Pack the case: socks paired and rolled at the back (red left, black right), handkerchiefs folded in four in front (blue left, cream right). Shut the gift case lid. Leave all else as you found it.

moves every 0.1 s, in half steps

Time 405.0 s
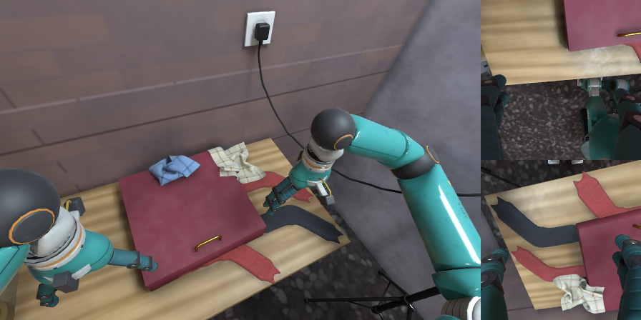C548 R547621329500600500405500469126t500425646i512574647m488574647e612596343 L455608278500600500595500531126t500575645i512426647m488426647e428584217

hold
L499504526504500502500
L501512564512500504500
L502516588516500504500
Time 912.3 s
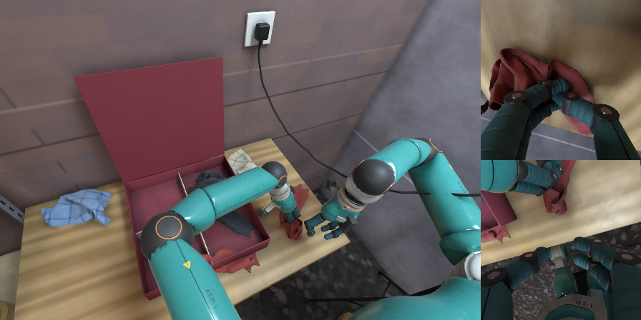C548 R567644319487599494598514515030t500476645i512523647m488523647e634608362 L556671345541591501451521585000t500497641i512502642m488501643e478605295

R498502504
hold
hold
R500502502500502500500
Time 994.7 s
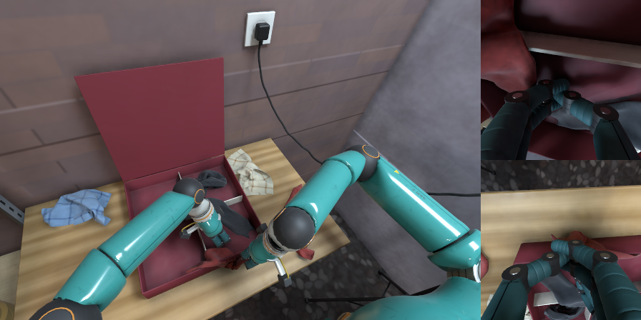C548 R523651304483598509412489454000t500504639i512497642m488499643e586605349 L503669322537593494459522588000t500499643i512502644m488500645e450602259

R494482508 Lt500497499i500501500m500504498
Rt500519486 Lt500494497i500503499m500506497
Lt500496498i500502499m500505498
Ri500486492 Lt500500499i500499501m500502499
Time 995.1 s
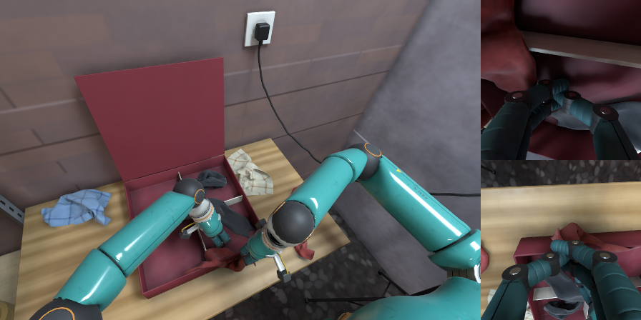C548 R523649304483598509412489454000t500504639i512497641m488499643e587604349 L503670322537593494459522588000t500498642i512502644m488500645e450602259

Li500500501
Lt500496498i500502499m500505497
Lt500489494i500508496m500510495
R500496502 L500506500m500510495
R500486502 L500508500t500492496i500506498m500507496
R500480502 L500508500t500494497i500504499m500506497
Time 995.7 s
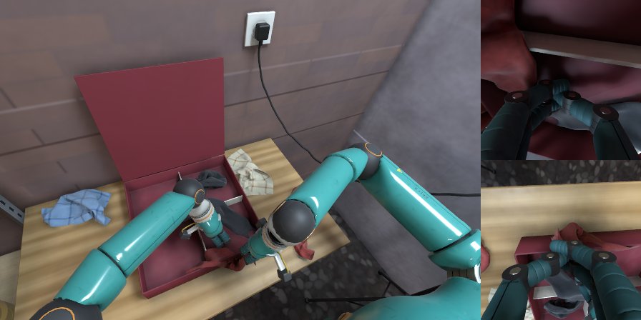C548 R523648305483598509412489454000t500504639i512495641m488499643e587603349 L503670322537593494459522588000t500498642i512502643m488501645e450603259

R498486502 Lt500476482i500520488m500522486
hold
Lm500521487
Li500519489
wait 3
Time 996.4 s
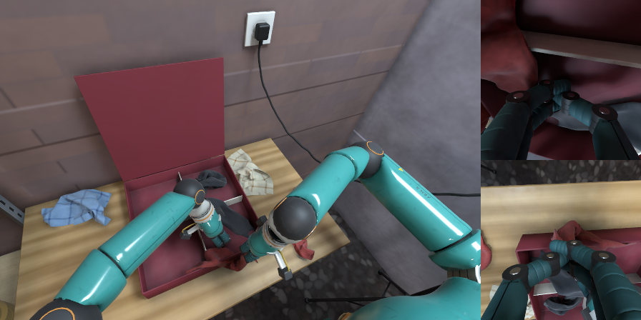C548 R522646305483598509412489454000t500504639i512495641m488499643e587602349 L503670322537593494459522588000t500497642i512504642m488502644e450603259

R500488502 L498510502
R500476500 L500512502
R500482500
hold
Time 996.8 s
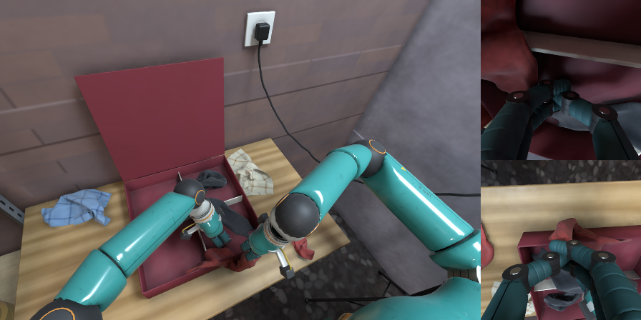C548 R523642305483598509412489454000t500504639i512495641m488499643e586600349 L503670322537593494458522588000t500497642i512504642m488502644e450603259

hold
hold
hold
hold
hold
Ri500487492
hold
R498500502
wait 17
R498480504
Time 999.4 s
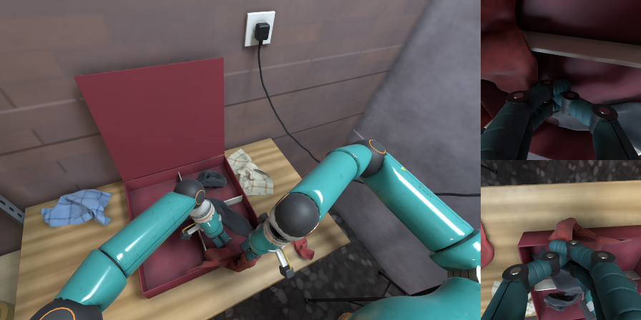C548 R522642305483598509412489454000t500504639i512495641m488499643e586600349 L503670322537593494458522588000t500497642i512504642m488503644e450603259

R498462508
R498470506
R498488504
Rt500519486m500482490
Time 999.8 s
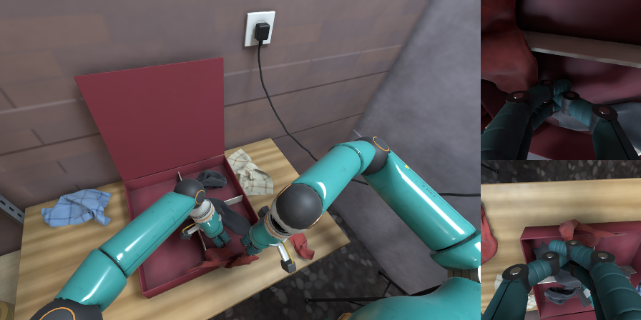C548 R522637306483598509412489454000t500504640i512494641m488498643e587598348 L503670322537593494458522588000t500497641i512504642m488503644e450603259

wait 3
Rt500520486
hold
R498490500
R498472502t500520485i500486492m500481489e504472496
R498470502e506464496
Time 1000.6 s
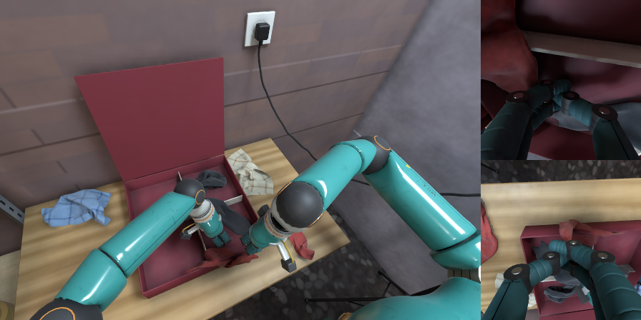C548 R522635306483598509412489454000t500504641i512495641m488498643e587595348 L503670322537593494458522588000t500497641i512504642m488503644e450603259

R498482502
Rt500521484i500486491
hold
L498512500
Rt500522483
hold
R500494500
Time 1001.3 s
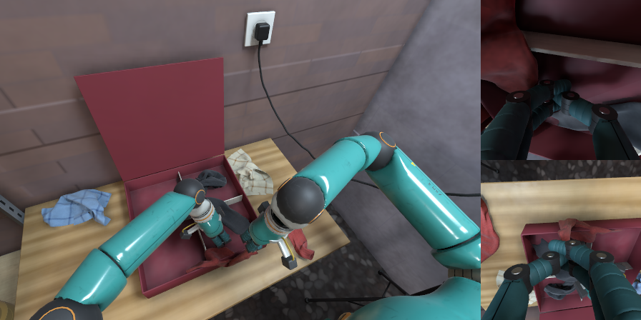C548 R522633306483598510412489454000t500504641i512494641m488498643e587593348 L503670322537593494459522588000t500497641i512504642m488503644e450603259

R500482500
R500468502
R500472502i500486491m500481488
hold
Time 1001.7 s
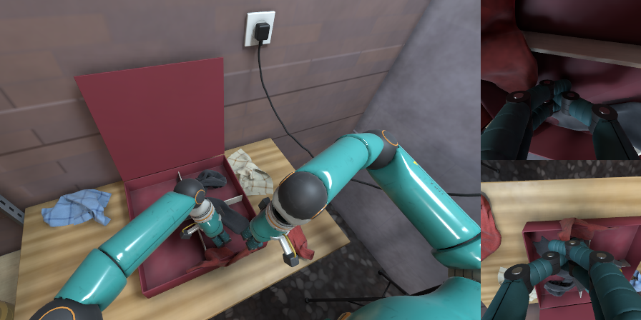C548 R522630306483598509412489454000t500504641i512494641m488498643e587591347 L503670322537593494459522588000t500497641i512504642m488503644e450603259

R500492500
hold
Ri500486491
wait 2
R502478500e510472498
R502466500e514454494
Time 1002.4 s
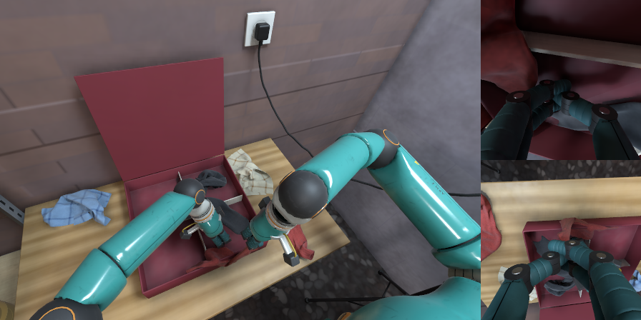C548 R522629306483598509412489454000t500504641i512494641m488497643e588589347 L503670322537593494459522588000t500497641i512504642m488503644e450602259

R502472500e510466494
R500482500t500523482
Ri500486491 Lt500478483
hold
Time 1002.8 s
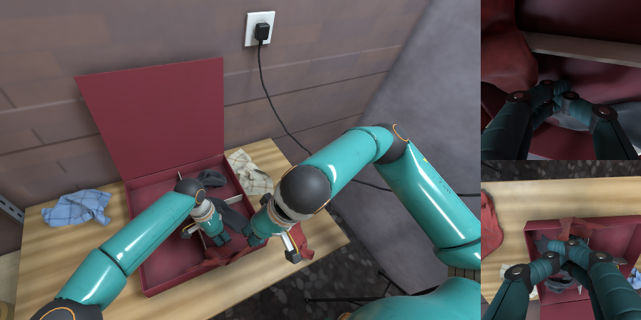C548 R522626306483598510412490454000t500503642i512493641m488497643e588585346 L504669322537593495459522588000t500496641i512504642m488503644e450603259

hold
Rt500524482m500481489
hold
Rm500481488
Rt500525481i500485491m500480488
hold
R502478500 L496518498
R502464500t500525480i500484490m500481488 L496520498
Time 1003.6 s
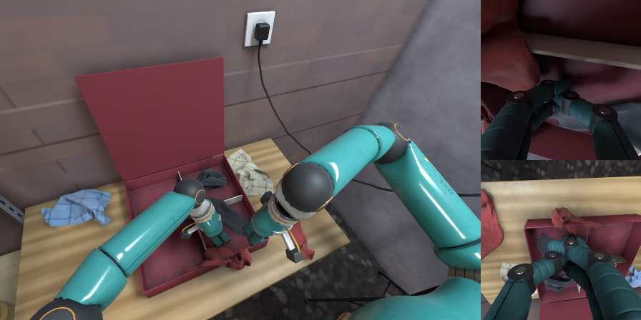C548 R522623306482598509412489454000t500508640i512493642m488492642e589584346 L503670322537593494458522588000t500496641i512506641m488503644e450603259

R502470502t500522482
Rt500519485i500484490 Li500516491
Rt500517487
Rt500485507i500512505m500512505
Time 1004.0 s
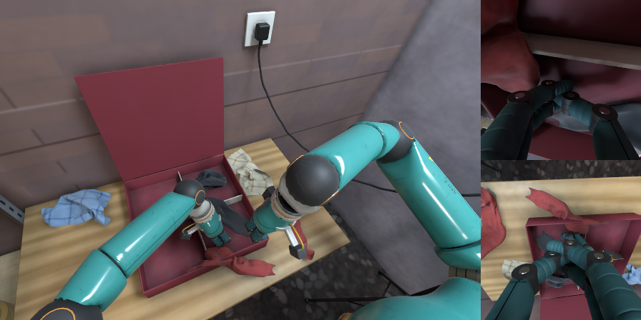C548 R522620306483598509412489454000t500510639i512492642m488492642e589582345 L503670322537593495458522588000t500496641i512506641m488503644e450603259

hold
Rm500511504
Rt500488505
R498504502 L498514500t500481486m500517490
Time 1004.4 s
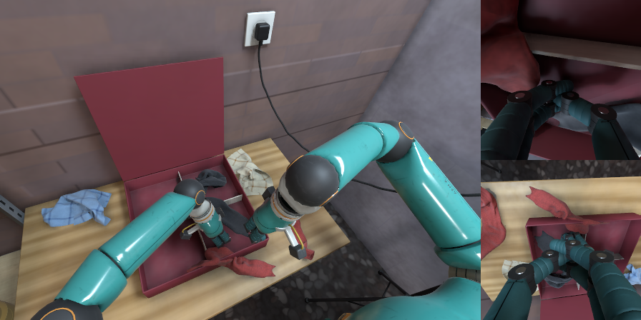C548 R522620306483598509412489454000t500507640i512495643m488495643e589582345 L503670322537593495458522588000t500494640i512506641m488505642e450603259

Lt500481486
Lt500481486i500516492
Lt500482487i500517491m500517489
hold
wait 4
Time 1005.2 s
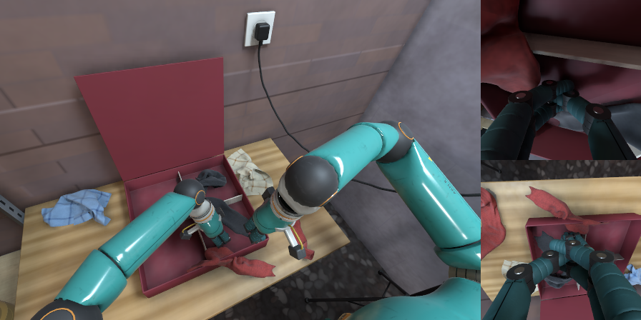C548 R522621306483598509412489454000t500507640i512495643m488495643e589583346 L503670322537593495458522588000t500491639i512507641m488507642e450603259

R494524496502510498500t500488506i500510504m500510504
R490548492504520498500
R490558490504524498500t500481506i500517504m500517504
R492558490504526498500t500487506i500510504m500510504 Lt500483486
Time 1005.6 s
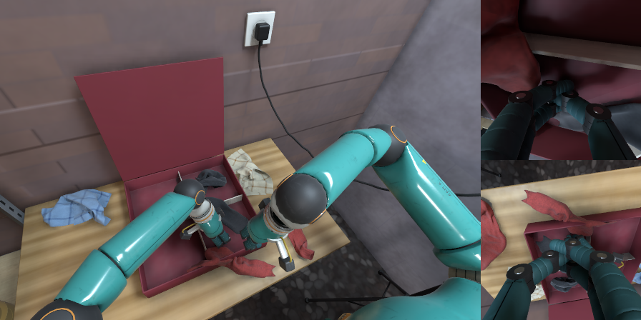C548 R521629305485598514407491465000t500506640i512495642m488495642e586585344 L503670322537593495458522588000t500491640i512507641m488507642e450603259

R490558490504524496500t500480506i500518504m500518504
R488558492504522496500t500487506i500511505m500511505
R490562494504514498500t500480506i500520505m500520505e480520492 Lt500483487
R492566494t500485507i500512506m500512506e488524498
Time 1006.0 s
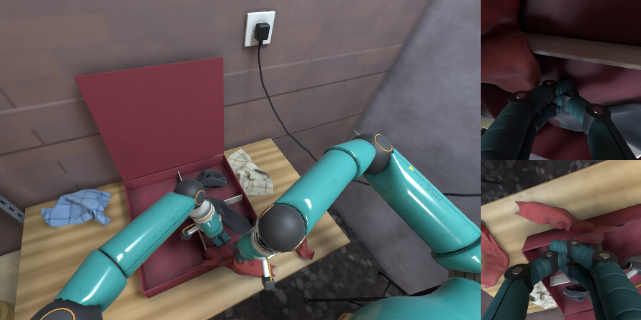C548 R519642303490598519402494479000t500506638i512496641m488495641e580590342 L503670322537593495458522588000t500491639i512507641m488507642e450603259

R494568492t500478507i500520506m500520506
R496564494498500500500t500474507i500527506m500523506
R496536498t500467507i500534506m500530506
R498514500t500456508i500541507m500538507
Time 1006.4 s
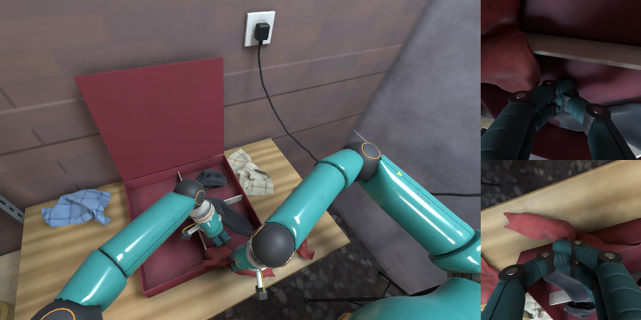C548 R518654301490598519402494480000t500498638i512506642m488501641e578596342 L503670322537593495458522588000t500491639i512507641m488507642e450603259

Rt500460507i500534505m500542506
Rt500478501i500520500
Rt500490500
hold
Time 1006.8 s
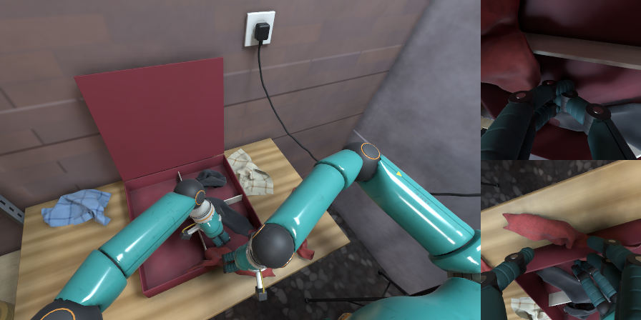C548 R518654301490598518402494479067t500457646i512541647m488541647e578596342 L503670322537593495458522588000t500491639i512507641m488507642e450603259

Ri500502500 Lt500483486
R498498502
Lt500483487m500516490
hold
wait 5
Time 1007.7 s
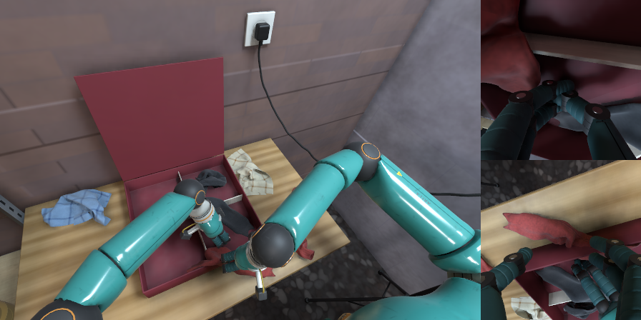C548 R518654301490598518402494479070t500456646i512543647m488543647e578596342 L503670322537593495458522588000t500490640i512507641m488508642e450603259

hold
hold
hold
Lt500483486
hold
Lt500483487
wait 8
Lt500483486
hold
hold
hold
Lt500484487
hold
hold
hold
hold
hold
hold
Lt500483487
hold
Lt500483486
hold
hold
Lt500484487
hold
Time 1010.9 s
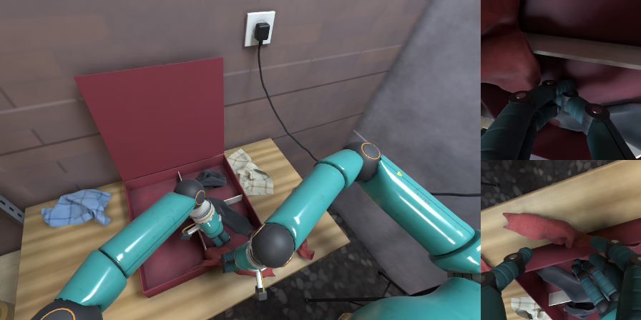C548 R518654301490598518402494479070t500456646i512543647m488543647e578596342 L503670322537593495458522588000t500490639i512507641m488508642e450603259

R500504502502494500500t500499500i500501500
R504508504504482498500
R506512504504472496500t500498500i500502500m500502500
R506512506504468496500t500499500
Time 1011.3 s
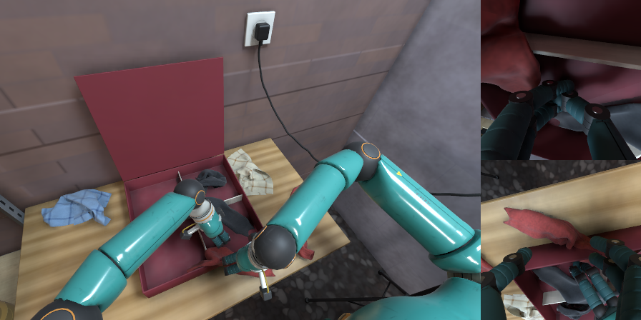C548 R519655302489597519405496468071t500455646i512544647m488543647e579597342 L503670322537593495458522588000t500490639i512507641m488508642e450603259

R506514506506466496500t500498500i500502500
R504514506506468496500t500499500 Lt500483487
R504514504506468496500t500498500m500502500
R506514504506468496500t500499500i500501500
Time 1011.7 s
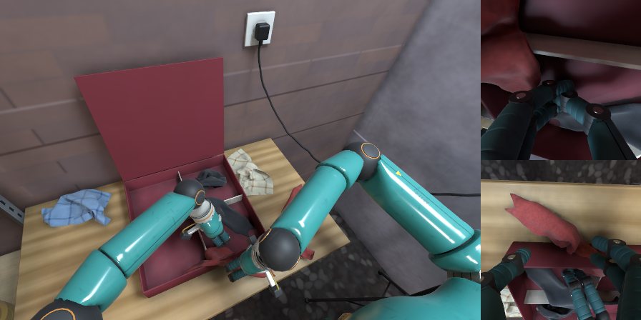C548 R520658302486597521416500445074t500454646i512545647m488545647e580598344 L503670322537593495458522588000t500490639i512507641m488508642e450603259

R506512504504468496500t500498500i500502500m500502500
R506512504504468496500e510496506
R502522504504474498500t500499500 Le500502500
R498540508502486500500
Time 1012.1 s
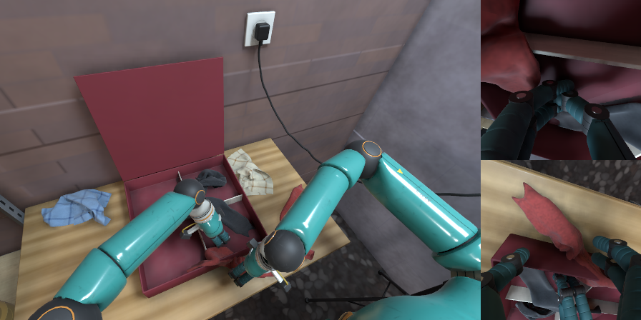C548 R521661303484596521431504428078t500452646i512547647m488546647e582598345 L503670322537593495458522588000t500490639i512507641m488508642e451602259

R498550508
R496536508
R498522504
hold
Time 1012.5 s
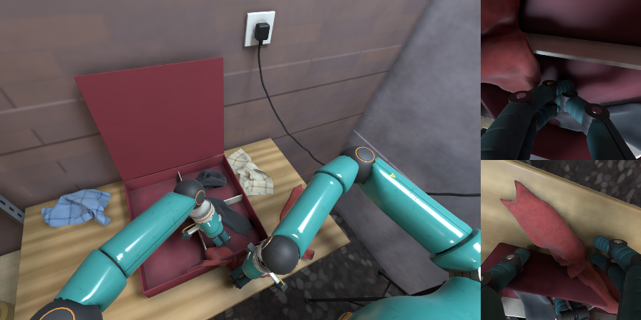C548 R521669304483596521432504427078t500452646i512547647m488546647e582604346 L503670322537593495458522588000t500490639i512507641m488508642e450603259

R498502500
hold
hold
Lt500483486
hold
Lt500484487
hold
hold
hold
hold
Lt500484487
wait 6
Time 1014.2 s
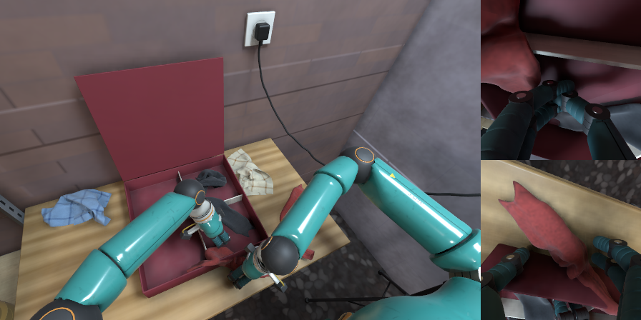C548 R521669304483596521432504427078t500452646i512547647m488546647e582604346 L503670322537593495458522588000t500490639i512507641m488508642e450603259

hold
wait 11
R500504502t500505500i500495500m500496500
R502506502t500509500i500491500m500491500
Rt500511500i500488500m500489500
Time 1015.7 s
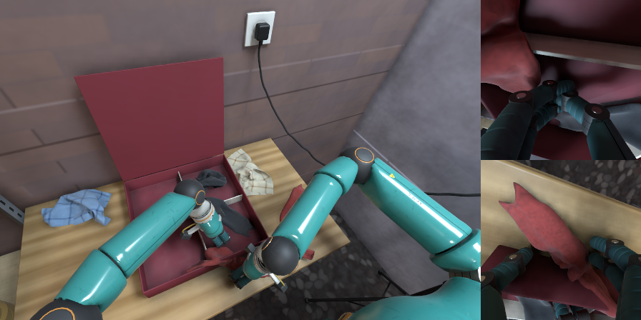C548 R521670304483596521432504427066t500458646i512541647m488541647e582604346 L503670322537593495458522588000t500490639i512508641m488509642e450603259

R500502504t500511500i500488500m500488500
Rt500511500i500488500m500488500
Rt500504499i500496499m500496499
Rt500516496i500488497m500488497
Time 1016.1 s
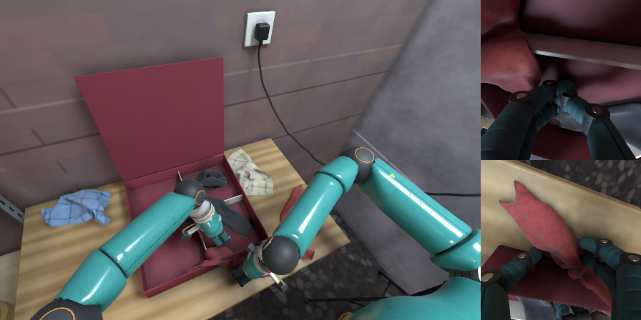C548 R521670304483596521432504427044t500469645i512530646m488530647e582604346 L503670322537593495458522588000t500490639i512507641m488508642e450603259

Rt500504499i500497499m500496499
Rt500513497i500490498m500489498
Rt500520493i500484496m500483495
Rt500529487i500476492m500476492
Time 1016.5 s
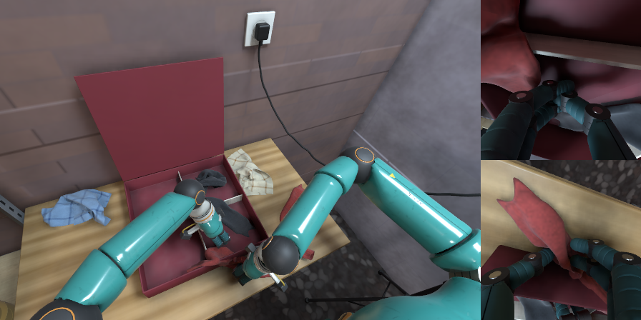C548 R521670305483596521432504427010t500488640i512515643m488515643e582604346 L503670322537593495458522588000t500490639i512508641m488509642e450603259

Rt500524488i500478492m500478492
R500502502t500515493i500484495m500484495
Rt500513495i500486496m500486496
Rt500514494i500485495m500485495
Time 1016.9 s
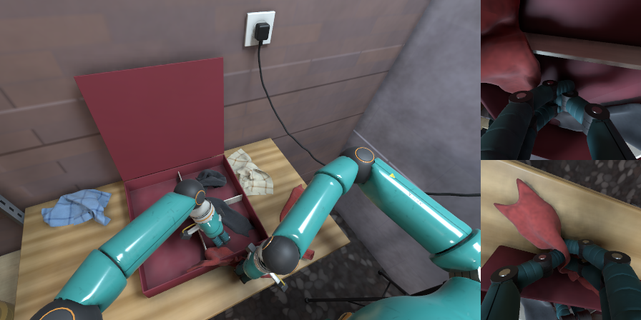C548 R521670305483596521432504427000t500497638i512508643m488507643e582604346 L503670322537593495458522588000t500490639i512508641m488509642e450603259

Rt500516492i500484493m500484493
Rt500517491i500483492m500483492
Rt500518490i500482492m500482491
Rm500481491
Rt500518489i500481491
Rt500519488i500480490m500480490
hold
Rt500520488
hold
Rm500480489
Rt500520487i500479489m500479489
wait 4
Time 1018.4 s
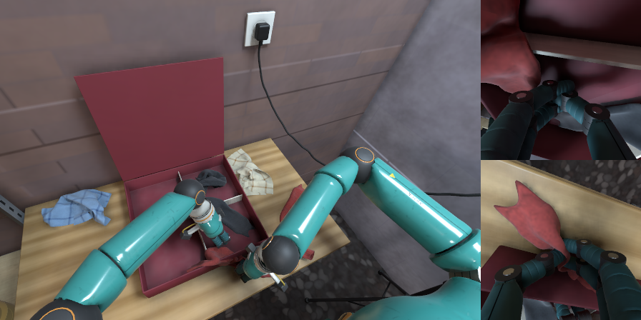C548 R521670305483596521432504427000t500497640i512507644m488507645e582604346 L503670322537593495458522588000t500490639i512508641m488509642e450603259

R502478504 L498516502
R502456506 L498518502
R502466504t500521487
hold
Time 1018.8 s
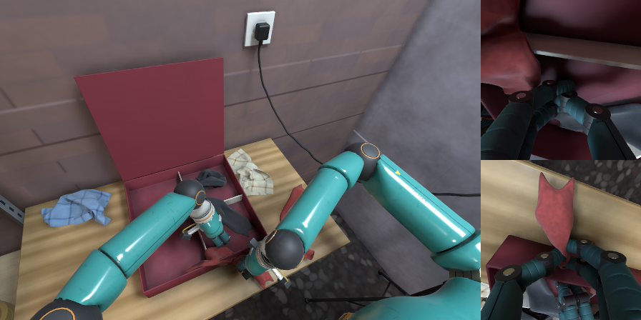C548 R522664305483596521432504427000t500497640i512507645m488507645e583601347 L503670322537593495458522588000t500490639i512508640m488509642e450603259

Rm500478488
Li500516492
R500500502t500521486i500478488
hold
